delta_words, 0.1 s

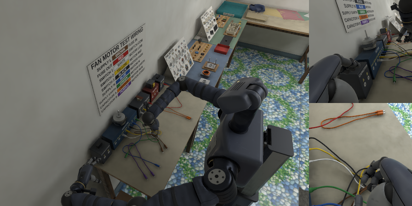R -30 1072 864, -47 84 26, 86 37 35, 13, tips 17 27 107, 17 66 108, 7 44 74, -10 40 66, -22 39 60. L -283 1013 510, 36 80 48, 13 47 -87, 96, tips 15 12 123, 21 -106 124, 4 -106 125, -13 -107 122, -28 -104 102. Camera 1166, 1 70 71, 100 -1 0

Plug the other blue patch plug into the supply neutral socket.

R right 6 up 1 near 16 cw 9 tipright 1 close 1t500500500i500501500m500500500r500500500l500500500 L right 0 tipaway 0
